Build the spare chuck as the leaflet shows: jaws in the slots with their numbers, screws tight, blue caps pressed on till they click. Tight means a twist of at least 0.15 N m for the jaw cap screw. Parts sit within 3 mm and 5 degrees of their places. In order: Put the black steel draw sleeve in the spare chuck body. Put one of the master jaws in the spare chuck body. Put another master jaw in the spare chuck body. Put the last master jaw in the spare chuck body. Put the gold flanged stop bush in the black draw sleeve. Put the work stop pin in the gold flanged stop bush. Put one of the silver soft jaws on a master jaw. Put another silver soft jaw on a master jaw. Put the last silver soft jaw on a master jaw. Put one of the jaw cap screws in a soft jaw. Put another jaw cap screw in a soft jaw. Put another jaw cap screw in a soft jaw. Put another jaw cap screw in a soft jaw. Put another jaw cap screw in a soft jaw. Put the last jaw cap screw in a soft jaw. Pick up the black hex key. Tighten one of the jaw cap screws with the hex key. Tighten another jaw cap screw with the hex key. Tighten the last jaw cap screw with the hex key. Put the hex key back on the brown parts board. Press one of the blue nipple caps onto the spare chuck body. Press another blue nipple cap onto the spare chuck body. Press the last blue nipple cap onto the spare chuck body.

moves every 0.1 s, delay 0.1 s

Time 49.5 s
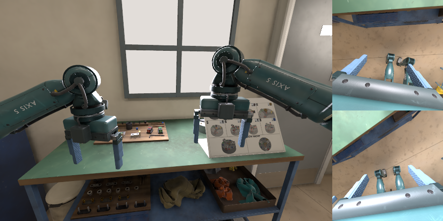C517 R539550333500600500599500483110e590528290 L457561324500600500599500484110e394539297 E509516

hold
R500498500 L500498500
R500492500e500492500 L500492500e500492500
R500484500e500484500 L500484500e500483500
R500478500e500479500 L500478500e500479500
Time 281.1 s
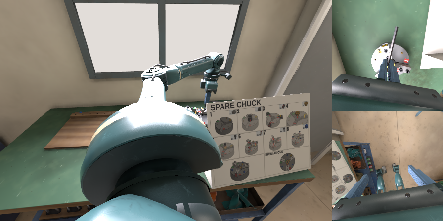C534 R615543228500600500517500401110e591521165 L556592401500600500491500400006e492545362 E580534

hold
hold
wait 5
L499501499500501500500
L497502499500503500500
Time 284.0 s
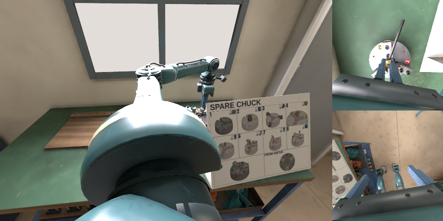C534 R615543228500600500517500401110e591521165 L550596402500600500504500400013e486542361 E580534

L509500526
L532500519
L542501499
L539500479
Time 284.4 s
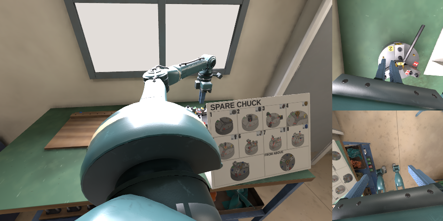C534 R615543228500600500517500401110e591521165 L556596410500600499506499400013e501549362 E580534

L522499465
L503500458
L480501463
L464501475
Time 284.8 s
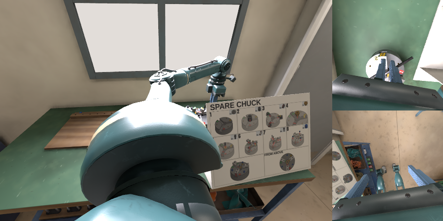C534 R615543228500600500517500401110e591521165 L563596395500600501506501400013e492546362 E580534

L458500496
L461500517
L476500534
L494500543
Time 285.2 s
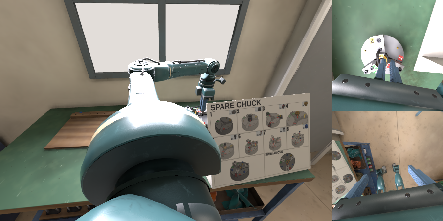C534 R615543228500600500517500401110e591521165 L546596397500600500506500400012e481539360 E580534

L517500539
L534500527
L542501504e546518501
L541501484
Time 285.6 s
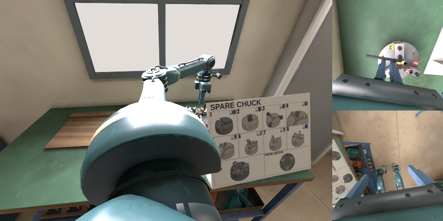C534 R615543228500600500517500401110e591521165 L555596410500600499506499400013e500549362 E580534

L527499468
L509500458
L485500461
L467500471
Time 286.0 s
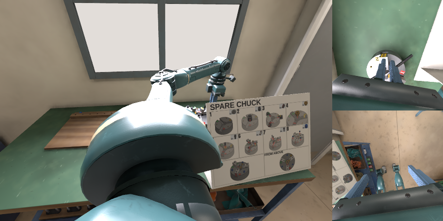C534 R615543228500600500517500401110e591521165 L563597396500600500506500400013e493547362 E580534

L459500491
L459500511
L471500531
L489500542
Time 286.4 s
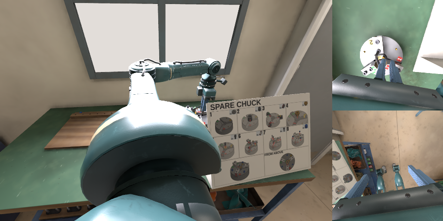C534 R615543228500600500517500401110e591521165 L547596396500600500506500400013e481539360 E580534

L512500541
L530500531
L540501510
L542500490
